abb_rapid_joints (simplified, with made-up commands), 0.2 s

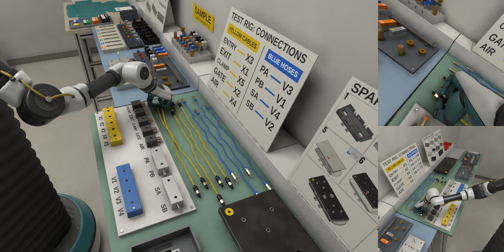R joints 5 37 79 25 -56 41, 453 -514 853, 4 19 -98, 77 -63 -9, 6, tips 18 28 108, 19 54 106, 6 43 74, -10 40 66, -21 39 59. Torso joints 446. Base. Camera -312 -964 1480, 71 29 -64, 38 -92 0
MoveAbsJ [5.4,37.4,79.5,25.1,-55.9,40.7], v10, fine, tool0;
g_MoveTo 5.5;
Set_thumb [18.3,28.2,108.0];
Set_index [19.1,54.4,106.0];
Set_middle [6.4,43.2,74.0];
Set_ring [-9.9,39.9,66.0];
Set_little [-21.4,38.7,59.2];
Set_torso [445.9];
Set_base [0.0,0.0,0.0];

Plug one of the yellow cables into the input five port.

MoveAbsJ [4.8,38.3,80.9,25.8,-57.2,41.5], v30, fine, tool0;
g_MoveTo 1.3;
Set_thumb [18.3,33.2,105.0];
Set_index [19.2,54.4,107.1];
Set_middle [6.3,43.1,74.3];
Set_ring [-10.0,39.9,66.6];
Set_little [-20.5,38.8,58.6];
